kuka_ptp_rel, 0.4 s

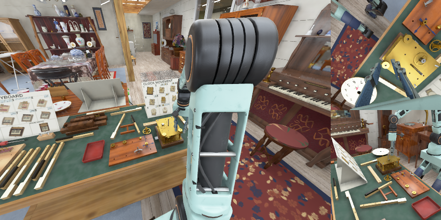R joints 14 12 -9 113 2 55 15, 416 -160 121, 1 -1 -100, 64 77 0, 39. Torso joints 230. Base. Camera 2 103 603, 76 -30 -58, -37 -93 0

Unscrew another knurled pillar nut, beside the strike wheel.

PTP_REL {A1 -0.01, A2 0.00, A3 0.00, A4 0.00, A5 0.01, A6 0.00, A7 0.08}
GRIP(0.0)
